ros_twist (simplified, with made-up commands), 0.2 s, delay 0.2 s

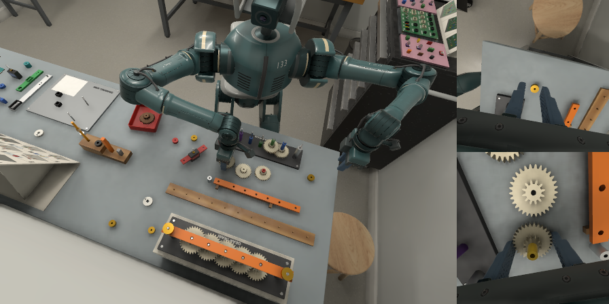R 383 -116 14, 0 0 -100, 95 -31 0, 62. L 441 263 134, 0 0 -100, 95 -31 0, 26. Base. Camera 795 -144 785, -50 4 -86, -2 100 5

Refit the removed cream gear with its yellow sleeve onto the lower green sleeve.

right_twist: {linear: {x: -0.002, y: 0.002, z: 0.180}, angular: {x: 0.00, y: 0.00, z: 0.00}}
right_gripper: {position: 0.048}
left_twist: {linear: {x: 0.000, y: 0.000, z: 0.000}, angular: {x: 0.00, y: 0.00, z: 0.00}}
left_gripper: {position: 0.026}
cmd_vel: {linear: {x: 0.000, y: 0.000}, angular: {z: 0.00}}
